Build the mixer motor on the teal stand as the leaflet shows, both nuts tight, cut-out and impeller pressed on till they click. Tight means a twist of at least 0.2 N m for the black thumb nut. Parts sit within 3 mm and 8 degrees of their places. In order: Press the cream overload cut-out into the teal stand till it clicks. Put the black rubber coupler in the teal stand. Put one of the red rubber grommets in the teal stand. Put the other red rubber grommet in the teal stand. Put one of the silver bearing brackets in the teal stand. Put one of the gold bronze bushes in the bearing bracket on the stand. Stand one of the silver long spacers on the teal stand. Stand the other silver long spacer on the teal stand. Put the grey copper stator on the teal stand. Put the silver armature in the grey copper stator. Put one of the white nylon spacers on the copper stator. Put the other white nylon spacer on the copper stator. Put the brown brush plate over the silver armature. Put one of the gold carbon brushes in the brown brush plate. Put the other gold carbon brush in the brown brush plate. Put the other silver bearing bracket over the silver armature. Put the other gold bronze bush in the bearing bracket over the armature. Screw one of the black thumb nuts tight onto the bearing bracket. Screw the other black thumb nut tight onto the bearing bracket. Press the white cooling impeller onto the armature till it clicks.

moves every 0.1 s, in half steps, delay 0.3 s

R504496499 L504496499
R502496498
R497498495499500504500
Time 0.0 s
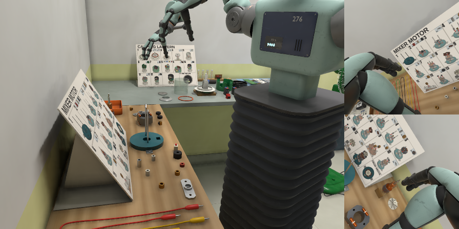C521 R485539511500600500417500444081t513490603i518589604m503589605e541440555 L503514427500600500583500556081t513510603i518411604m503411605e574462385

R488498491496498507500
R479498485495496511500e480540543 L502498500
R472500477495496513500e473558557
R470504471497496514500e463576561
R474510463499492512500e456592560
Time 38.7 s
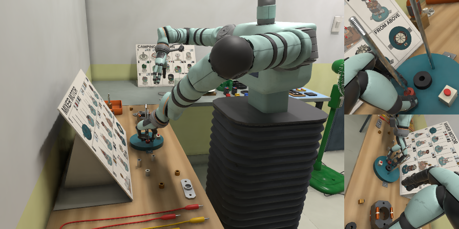C521 R489564520500600500472500404081t513490603i518589604m503590605e521524610 L480605453504594534599500487011t514477605i513443606m505463557e533519385

Lm500500502
hold
Lm500500502
Lm500500502
Le506518493
Le519544478
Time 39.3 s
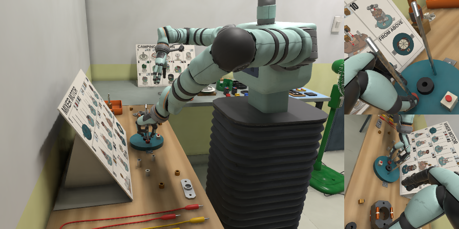C521 R489564520500600500472500404081t513490603i518589604m503590605e521524610 L480601453504594534599500487011t513477605i513443606m505464560e534515385

Lm500500501e527562473
Le530570476
L502498500e533576481
Le536582488
Le538586494
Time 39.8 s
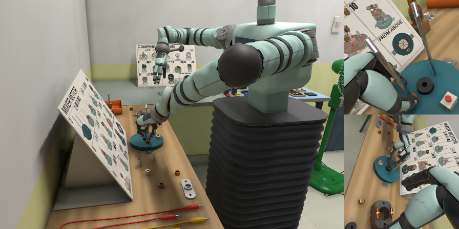C521 R489564520500600500472500404081t513490603i518589604m503590605e521524610 L480601453505594534599500487011t513477605i513443606m505464562e537523381

Le538588503
L502498500e539592511
Le538594521
L500496500e540596534
L503496495e536576531
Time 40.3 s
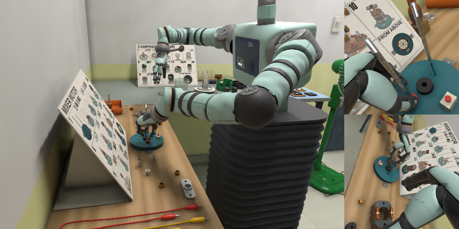C521 R489564520500600500472500404081t513490603i518589604m503590605e521524610 L480601453505594534599499487011t513477605i513443606m505464562e547545378

L508494483e527534508
L516490467
L525484444
L530476433498504502500
L536470434495510503500
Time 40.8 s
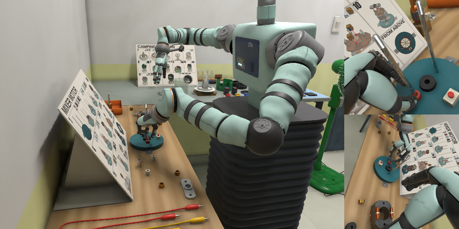C521 R489564520500600500472500404081t513490603i518589604m503590605e521524610 L481600450505594534599500487011t513477605i513443606m505464562e557565383

L540462441493518505500
L542454452488526506500
L542448458486532507500
L546448461486534507500
L545446463486534507500
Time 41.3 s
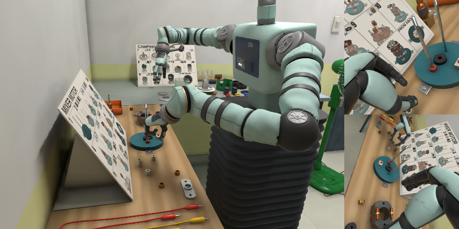C521 R489564520500600500472500404081t513490603i518589604m503590605e521524610 L490593433505596529597502477011t513477605i513443606m505464562e568555371

L545446463484536507500
L545446463485536505500
L545448463487534505500
L543450465486534507500
L538454468488530506500
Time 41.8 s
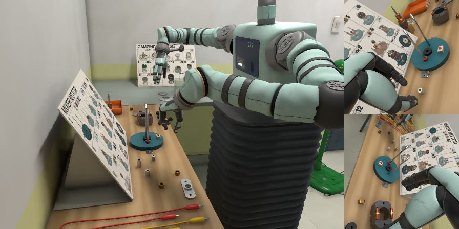C521 R489564520500600500472500404081t513490603i518589604m503590605e521524610 L502579422504599513584503446011t513477605i513443606m505464562e578537361

L532462475491524504500
L522474483493516503500
L512486491496508501500
L505494497498504500500
hold
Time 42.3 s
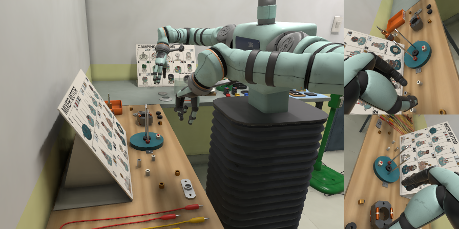C521 R489564520500600500472500404081t513490603i518589604m503590605e521525610 L512567413500600501567501426011t513477605i513443606m505464562e589521358

L502496500
hold
B501499503
B503496514
B507492531
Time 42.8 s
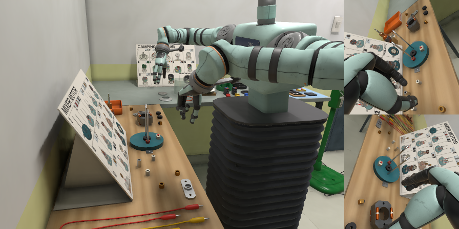C521 R489564519500600500472500404081t513490603i518589604m503590605e521525610 L513566412500600500565500424011t513477605i513443606m505464562e590519358

B512488546
B515485557
B516483563
B516483565
B515485561
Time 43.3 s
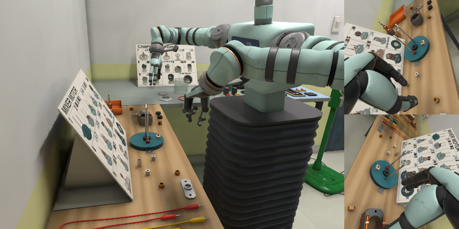C521 R483564510500600501483500401081t513490603i518589604m503590605e508525605 L518566406500600500573500432011t513477605i513443606m505464562e598519361

B512487551
B509490538
B506494523
hold
hold
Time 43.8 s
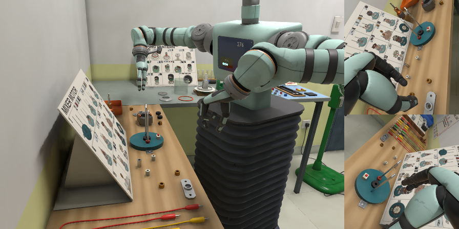C521 R472565491500600500505500400081t513490603i518589604m503590605e475524588 L529566397500600500586500449011t513477605i513443606m505464562e619519371

hold
hold
hold
hold
hold
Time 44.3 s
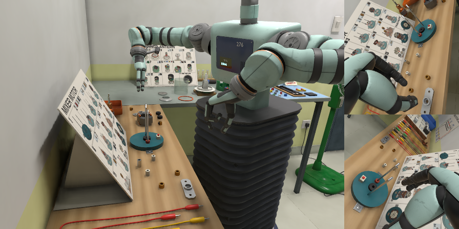C521 R472564489500600500508500400081t513490603i518589604m503590605e470524584 L531566396500600500587500451011t513477605i513443606m505464562e623519373

hold
hold
hold
Ri499500500m500490501
Ri497500500m500463490
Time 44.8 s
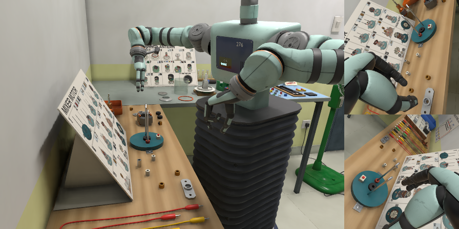C521 R471564489500600500508500400081t513490603i518589604m503590605e470524584 L531566396500600500587500451011t513477605i513443606m505464562e622519373

Ri496500500m501450470
Ri496500500m502461461
Rm502481469
hold
Rm500498494
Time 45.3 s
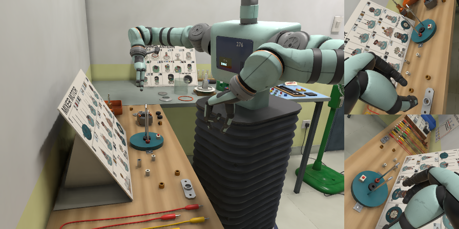C521 R471564489500600500508500400066t513490603i515589604m504546588e470525584 L531566396500600500587500451011t513477605i513443606m505464562e622519373

Rm500500496
R489498502500502498500t500505501i500495501
R462498504499504496500t500510501i500489501
R435498506500504492500t500512501i500488501
R412498507501508488500t500513500i500491499
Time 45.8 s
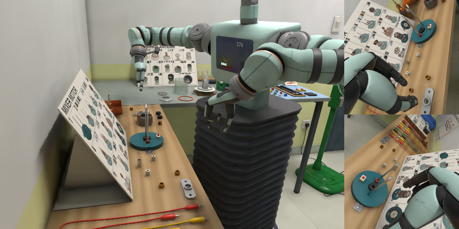C521 R471564489500600500508500400060t513489603i513588604m505536564e470524584 L531566396500600500587500451011t513477605i513443606m505464562e622519373

R398500505501510488500t500512500i500492499
R394500507499510487500t500512500i500490500
R394498507499510487500t500513500i500488500
R396498507500510490500t500511500i500488500
R406510507500510490500t500509500i500495500
